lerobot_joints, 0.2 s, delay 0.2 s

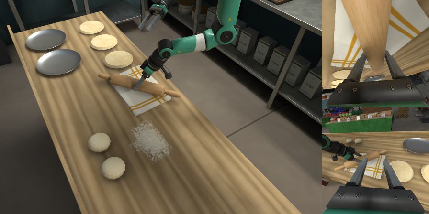R joints -20 -63 123 0 6 -166, 146 -146 207, 86 31 -41, 24 -94 -22, 48. L joints -27 -9 90 9 -51 -31, 282 24 37, 39 -33 -86, 78 61 12, 55. Torso joints 485. Base. Camera 665 839 825, -36 -59 -72, -85 53 0
{"right_j1.pos": -20.1, "right_j2.pos": -62.7, "right_j3.pos": 123.1, "right_j4.pos": 0.0, "right_j5.pos": 5.7, "right_j6.pos": -165.9, "right_grip.pos": 60, "left_j1.pos": -26.9, "left_j2.pos": -9.3, "left_j3.pos": 90.3, "left_j4.pos": 8.7, "left_j5.pos": -51.2, "left_j6.pos": -30.8, "left_grip.pos": 69, "t1.pos": 484.5, "forward.pos": 0.0, "left.pos": 0.0, "turn_left.pos": 0.0}

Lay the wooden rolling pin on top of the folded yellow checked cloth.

{"right_j1.pos": -20.2, "right_j2.pos": -62.7, "right_j3.pos": 123.0, "right_j4.pos": 0.0, "right_j5.pos": 5.7, "right_j6.pos": -165.9, "right_grip.pos": 60, "left_j1.pos": -27.2, "left_j2.pos": -9.0, "left_j3.pos": 88.6, "left_j4.pos": 8.7, "left_j5.pos": -49.9, "left_j6.pos": -30.7, "left_grip.pos": 56, "t1.pos": 484.7, "forward.pos": -0.1, "left.pos": 0.0, "turn_left.pos": 0.0}
